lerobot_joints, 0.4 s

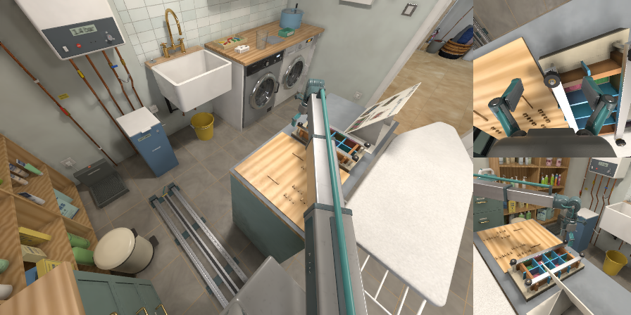R joints -35 93 237 237 0 -93 145, 811 539 943, 0 0 -100, 94 -33 0, 96. Torso joints 630. Base. Camera 6 225 1613, 42 45 -79, 73 -68 0
{"j1.pos": -35.3, "j2.pos": 93.1, "j3.pos": 236.8, "j4.pos": 236.8, "j5.pos": 0.1, "j6.pos": -93.1, "j7.pos": 144.6, "grip.pos": 100, "t1.pos": 630.0, "forward.pos": 0.0, "left.pos": 0.0, "turn_left.pos": 0.0}

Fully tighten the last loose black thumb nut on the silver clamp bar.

{"j1.pos": -35.3, "j2.pos": 94.8, "j3.pos": 235.1, "j4.pos": 235.1, "j5.pos": 0.1, "j6.pos": -94.8, "j7.pos": 139.7, "grip.pos": 100, "t1.pos": 630.0, "forward.pos": 0.0, "left.pos": 0.0, "turn_left.pos": 0.0}
